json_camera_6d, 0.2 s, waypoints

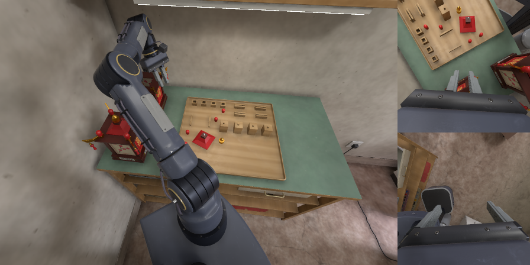R 545 467 131, 0 57 82, 47 72 -51, 110. L -159 -227 761, 26 72 64, -65 62 -44, 22. Base. Head 62 55. Camera 723, 0 -57 -82
{"right": {"position": [0.545, 0.467, 0.131], "rotation": [0.883, -0.384, 0.271, 0.470, 0.722, -0.507], "gripper": 0.110}, "left": {"position": [-0.159, -0.227, 0.761], "rotation": [0.715, 0.304, -0.630, -0.651, 0.619, -0.440], "gripper": 0.022}, "base": [0.000, 0.000, 0.000], "head": [1.081, 0.959]}

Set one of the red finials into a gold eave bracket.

{"right": {"position": [0.546, 0.467, 0.131], "rotation": [0.883, -0.384, 0.272, 0.470, 0.723, -0.506], "gripper": 0.110}, "left": {"position": [-0.122, -0.220, 0.761], "rotation": [0.798, 0.198, -0.569, -0.521, 0.700, -0.488], "gripper": 0.022}, "base": [0.000, 0.000, 0.000], "head": [1.081, 0.959]}
